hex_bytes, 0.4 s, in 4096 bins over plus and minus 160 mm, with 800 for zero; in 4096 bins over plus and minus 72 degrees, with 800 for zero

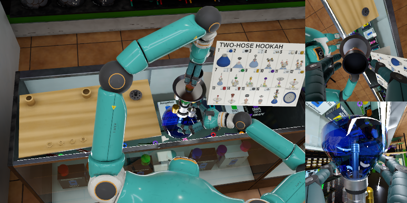R 212 1106 635, -86 42 29, -31 2 -95, 94, tips 0 -56 145, 12 61 147, -12 49 146. L 200 818 643, 2 100 0, 34 -1 94, 70, tips 0 44 146, 12 -43 147, -12 -43 147. Base. Camera 1190, 6 84 54, 100 -7 0

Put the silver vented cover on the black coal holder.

8008008008008008005F98008008008008008008008008008008008008008008000008009317ED8006D07EE8006CB7EF800800800
